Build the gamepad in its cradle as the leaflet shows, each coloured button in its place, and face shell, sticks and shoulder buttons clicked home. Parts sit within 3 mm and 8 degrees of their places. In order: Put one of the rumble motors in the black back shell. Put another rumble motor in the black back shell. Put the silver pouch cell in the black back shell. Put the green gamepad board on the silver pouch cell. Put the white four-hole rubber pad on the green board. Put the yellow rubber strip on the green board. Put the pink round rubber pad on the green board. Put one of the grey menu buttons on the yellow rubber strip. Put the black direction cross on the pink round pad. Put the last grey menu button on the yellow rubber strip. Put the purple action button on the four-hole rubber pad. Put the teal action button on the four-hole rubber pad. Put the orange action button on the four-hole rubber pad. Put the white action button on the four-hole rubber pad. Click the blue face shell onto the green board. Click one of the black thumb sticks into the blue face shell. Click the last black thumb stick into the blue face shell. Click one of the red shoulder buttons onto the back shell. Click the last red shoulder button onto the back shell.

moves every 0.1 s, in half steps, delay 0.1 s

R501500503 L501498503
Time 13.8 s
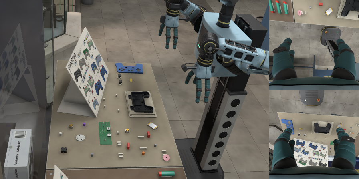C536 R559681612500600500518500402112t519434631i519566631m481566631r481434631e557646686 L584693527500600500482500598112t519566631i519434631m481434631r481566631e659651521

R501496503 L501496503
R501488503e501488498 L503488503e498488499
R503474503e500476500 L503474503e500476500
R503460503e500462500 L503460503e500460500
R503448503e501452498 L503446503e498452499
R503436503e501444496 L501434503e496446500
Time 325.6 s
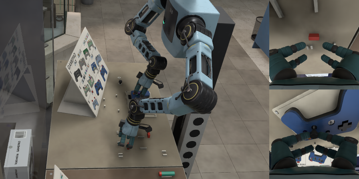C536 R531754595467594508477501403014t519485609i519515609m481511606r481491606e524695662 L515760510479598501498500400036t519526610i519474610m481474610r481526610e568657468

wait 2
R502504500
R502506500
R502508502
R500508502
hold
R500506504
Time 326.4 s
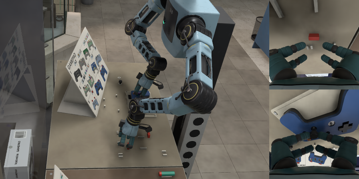C536 R531755595467594508477501403014t519485609i519515609m481511606r481491606e524695662 L515760510479598501498500400036t519526610i519474610m481474610r481526610e568657468

R502506502t500503498i500496498
R502508502
hold
Rt500504498i500495498
Ri500495497m500499499
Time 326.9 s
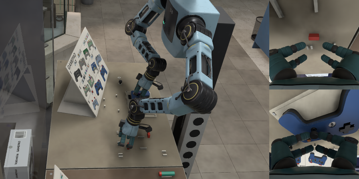C536 R531756595467594508477501403014t519485609i519515609m481511606r481491606e524695662 L515760510479598501498500400036t519526610i519474610m481474610r481526610e568657468

Ri500494497r500501499
hold
hold
hold
R502504504
R500508504
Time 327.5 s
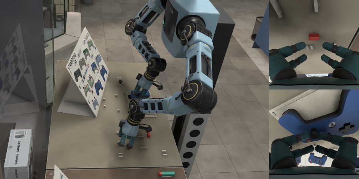C536 R531756595468594508477501403014t519485608i519515608m481510606r481492605e524695662 L515760510479598501498500400036t519526610i519474610m481474610r481526610e568657468

R500510504
R502512502
R502512502
R502514502
R502514504
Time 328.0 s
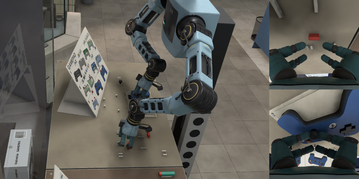C536 R531758595468594508478501403013t519485608i519515608m481510606r481492605e524695662 L515760510479598501498500400036t519526610i519474610m481474610r481526610e568657468

R502512504
R502512504t500504498
Ri500494497m500499499r500501499
R500506502t500505498i500493497m500498499r500502499
R500500502i500492497m500497498r500503498
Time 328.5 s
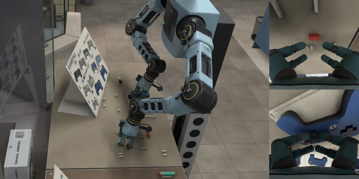C536 R531758595468594508478501403013t519486607i519515607m481510605r481492605e524695662 L515760510479598501498500400036t519526610i519474610m481474610r481526610e568657468

R500494502t500506498i500491497
R502490502i500492497
R502490504t500505497m500499500r500501500
Rt500504497i500493496m500501501r500499501
Rt500503498i500494497m500502502r500498502
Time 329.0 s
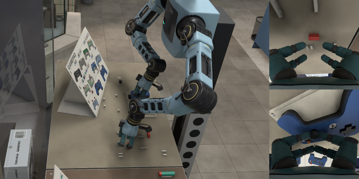C536 R531757595468594508478501403013t519486608i519515609m481508604r481494604e524695662 L515760510479598501498500400036t519526610i519474610m481474610r481526610e568657468

Rt500503499i500495498m500503502r500497502
Rr500497502
Rt500503499i500496498m500502501
Rm500502501
Rt500502498
Rr500499500
hold
Rt500503498i500495497m500499500r500500499
Rt500504498i500494496m500498499r500502499
R502500502t500505497i500493495m500497498r500503498
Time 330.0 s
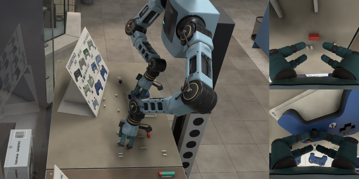C536 R531757595467594508477501403014t519485609i519515609m481511607r481491606e524695662 L515760510479598501498500400036t519526610i519474610m481474610r481526610e568657468

R502502500i500492495r500503499
R502504500i500493496
Rt500504498m500500501r500500501
R502504502t500502499i500497498m500500501r500499500
Rt500501500i500501500
Rt500498500i500502500m500502500r500497500
Rt500496500i500504500m500505500r500495500
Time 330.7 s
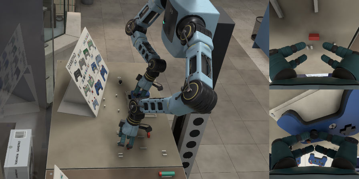C536 R531757595467594508478501403015t519485609i519516609m481509606r481492605e525695662 L515760510479598501498500400036t519526610i519474610m481474610r481526610e568657468

Rt500493500i500506500m500509501r500490502
Rt500494500i500506500m500509502r500490502
Rt500497500r500492502
Rm500504502r500495502
R502496502t500501500
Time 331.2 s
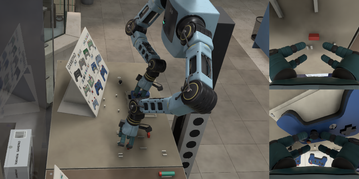C536 R531758595467594508478501403028t519478609i519522609m481519608r481482607e525695662 L515760510479598501498500400036t519526610i519474610m481474610r481526610e568657468

R500492502
R500484502i500499500
R502476502i500498500m500501500
R502474502
R502476502
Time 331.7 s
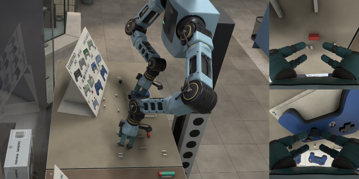C536 R531755595467594508478501403027t519479609i519522609m481520609r481480609e524695662 L515760510479598501498500400036t519526610i519474610m481474610r481526610e568657468

R497484508500498500500
R490492515500494500500
R478498532500488500500e478476534
R462500552500478500500
R443502574500468502500t500497500i500502500m500502500r500497500
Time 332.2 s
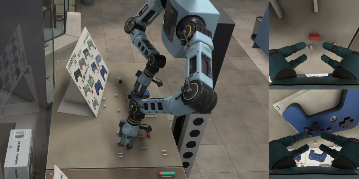C536 R529752597467594507481501402026t519479609i519521609m481521609r481480609e522693665 L515760510479598501498500400036t519526610i519474610m481474610r481526610e568657468

R429504593500460502500
R422504602500456500500t500498500m500502500
R421506608500454500500
R424506602500456500500
R433508591500460500500
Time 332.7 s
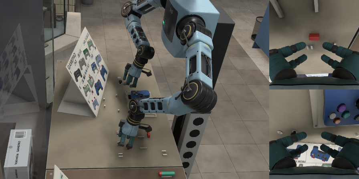C536 R514754616466594497511500401031t519476609i519523609m481523609r481477609e518674691 L515760510479598501498500400036t519526610i519474610m481474610r481526610e568657468

R447510573500470500500
R464514550500480500500
R480516530500488500500
R492516515e498492504
hold
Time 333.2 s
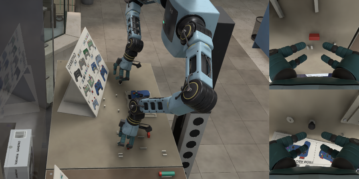C536 R505756628468594491529500404031t519476609i519523609m481523609r481477609e520666699 L515760510479598501498500400036t519526610i519474610m481474610r481526610e568657468

hold
hold
hold
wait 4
R500508502
R500514502
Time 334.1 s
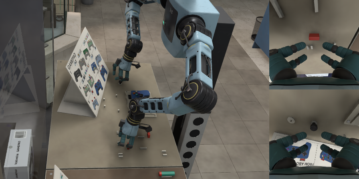C536 R504757628468594491529500404031t519476609i519523609m481523609r481477609e520666699 L515760510479598501498500400036t519526610i519474610m481474610r481526610e568657468

R500522502
R502524502500500502500
R502522502
R502518502
R502514502
